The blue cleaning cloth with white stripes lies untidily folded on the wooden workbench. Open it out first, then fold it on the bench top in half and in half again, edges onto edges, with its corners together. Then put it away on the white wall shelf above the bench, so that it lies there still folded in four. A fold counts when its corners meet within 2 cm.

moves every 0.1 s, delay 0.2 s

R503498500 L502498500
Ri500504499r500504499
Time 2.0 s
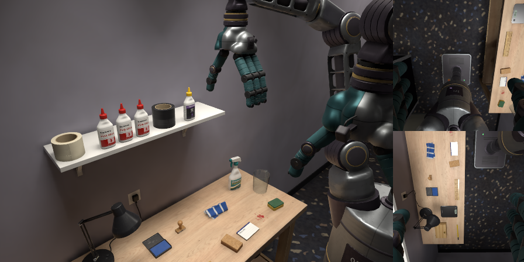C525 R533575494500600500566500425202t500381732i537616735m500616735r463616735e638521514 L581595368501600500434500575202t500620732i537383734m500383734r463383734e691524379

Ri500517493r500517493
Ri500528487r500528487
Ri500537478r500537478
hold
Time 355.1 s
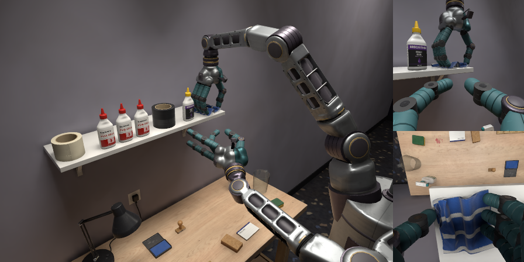C525 R519629605502600501422502437096t500437732i537562734m500562734r463562734e586533515 L531641540488474596599500512023t500527732i537336707m500476734r463336707e611664368

Rm500503500r500502500
Ri500503500
hold
Ri500503500
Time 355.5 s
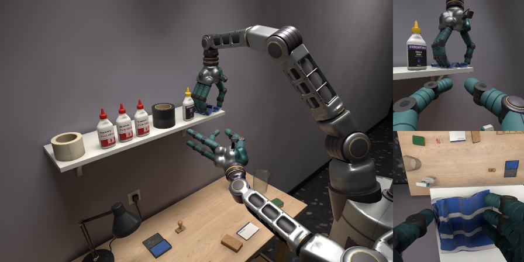C525 R519629605502600501422502437103t500434732i537564735m500565734r463565734e585533515 L531641540488474596599500512023t500527732i537336707m500476734r463336707e611664368

R502499499
R503489499
R504476500m500500501r500500501e495504500
R505467502500500500500i500499500m500499500r500499500e495505503
R507467504499500501500i500498500m500498500e496505507
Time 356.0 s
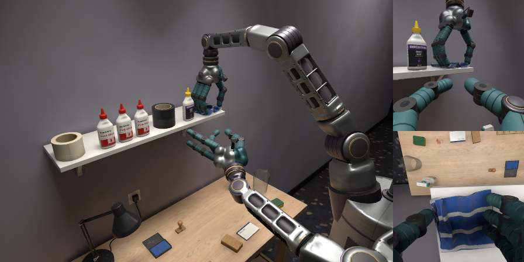C525 R519627606503600502422503437104t500434732i537566735m500566734r463565734e586533515 L531641540488474596599500512023t500527732i537336707m500476734r463336707e611664368

R512476511496501505500e500505516
R517486519491501510500e504507524
R521493525489502514500e503510529
R522495527488502516500e498513529
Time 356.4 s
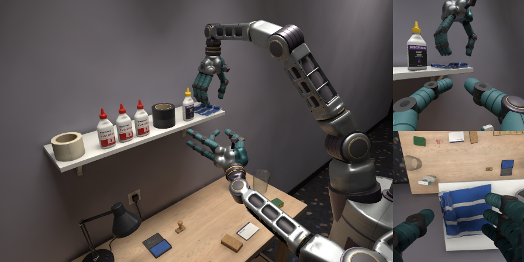C525 R522616608498600498422498437103t500434732i537565735m500565735r463565734e588532517 L531641539488474596599500512023t500527732i537336707m500476734r463336707e611664368

R521497525488502516500e494518530
R520498524489502515500e493521533
R519504522490502515500e495522534
R519510520490501515500
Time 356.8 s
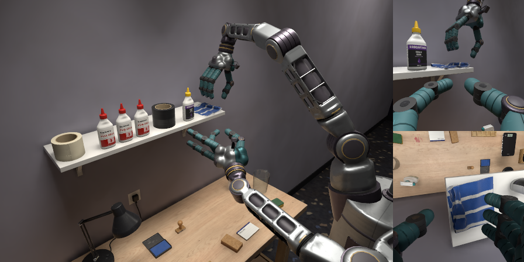C525 R528614618477595481424470442103t500434732i537565735m500565735r463564734e589536528 L531641540488474596599500513023t500527732i537336707m500476734r463336707e611664368

R519516518490501515500
R519518518490501515500
R518520517490502515500
R517520517490502515500
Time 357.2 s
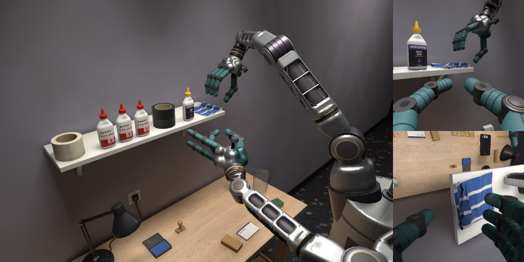C525 R534619626458585467432447449103t500434732i537565735m500565735r463564734e589544542 L531641540488474596599500512023t500527732i537336707m500476734r463336707e611664368

R517520516489501515500e513529542
R517520516490501515500e518528542
R514512512493502511500e514520529
R508504504
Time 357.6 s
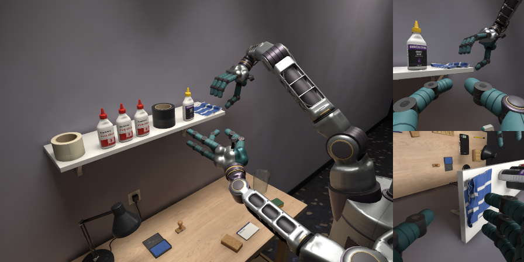C525 R540628633442568455445427460103t500434732i537565735m500565735r463564734e593554558 L531641540488474596599500512023t500527732i537336707m500476734r463336707e611664368

hold
R500497496 L501498497501500500500
hold
R502499501 L502499501
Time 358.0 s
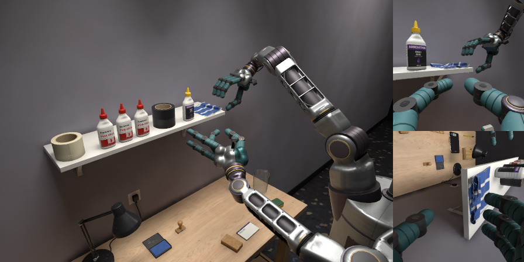C525 R542630635436561453450421464103t500433732i537565735m500565735r463564734e597558564 L531641540488474596599500512023t500527732i537336707m500476734r463336707e611664368

R503499502
R501495499502499498500t500505500i500496500m500496500r500496500
R494485490506499493500t500510500i500490500m500490500r500490500e501483485
R488475482510498488500t500512500i500488500m500488500r500488500e500471471
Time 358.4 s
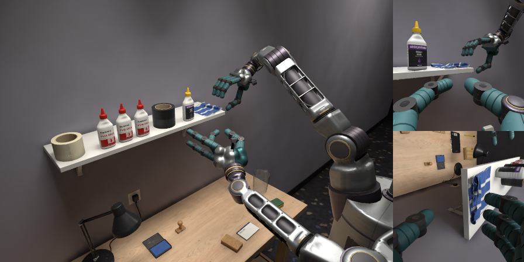C525 R542630635437562454450422464103t500434732i537565735m500564735r463564734e597558564 L531642540488474596599500512023t500527732i537336707m500476734r463336707e611665368

R486471479512498485500t500512500i500488500m500488500r500488500e496470466 L502497496
R486471480512498484500t500512500i500488500m500488500r500488500
R485473482512498484500t500512500i500488500m500488500r500488500
R486476484512498484500t500512500i500488500m500488500r500488500 L503499503
